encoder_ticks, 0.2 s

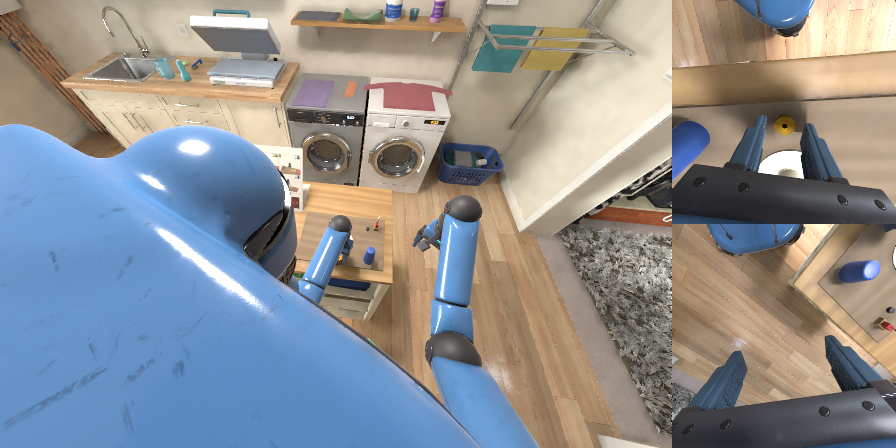R joints -35 35 81 0 -115 35, 525 92 238, 0 0 -100, 0 100 0, 94. L joints 25 -6 101 0 -95 0, 370 352 39, 0 0 -100, -43 90 0, 42. Torso joints 832. Base. Camera 78 53 886, 38 42 -83, 74 -67 0
1654,2442,2966,2048,738,2442,94,2333,1982,3196,2048,967,2050,42,832,0,0,2048

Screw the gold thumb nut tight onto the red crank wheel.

1654,2443,2966,2048,738,2442,94,2335,1983,3182,2048,980,2048,42,832,0,0,2048
